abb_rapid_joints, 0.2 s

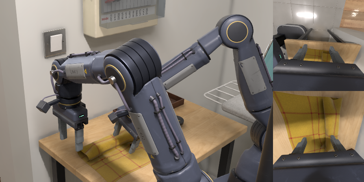R joints -43 39 -2 101 -41 44 -20, 443 53 59, 34 0 -94, 94 0 34, 75. L joints -11 18 -10 93 -18 70 -82, 458 252 135, 0 0 -100, 100 -1 0, 70. Torso joints 455. Base. Camera -320 760 722, 65 -64 -42, -69 -72 4
T_ROB_R: MoveAbsJ [-43.5,39.4,-1.6,101.4,-40.6,44.4,-20.4], vmax, fine, tool0;
T_ROB_R: g_MoveTo 74.8;
T_ROB_L: MoveAbsJ [-11.4,18.4,-10.3,93.1,-17.9,70.1,-82.5], vmax, fine, tool0;
T_ROB_L: g_MoveTo 69.8;
Set_torso [455.0];
Set_base [0.0,0.0,0.0];

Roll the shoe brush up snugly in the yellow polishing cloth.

T_ROB_R: MoveAbsJ [-43.4,39.5,-1.5,101.3,-40.5,44.6,-20.6], vmax, fine, tool0;
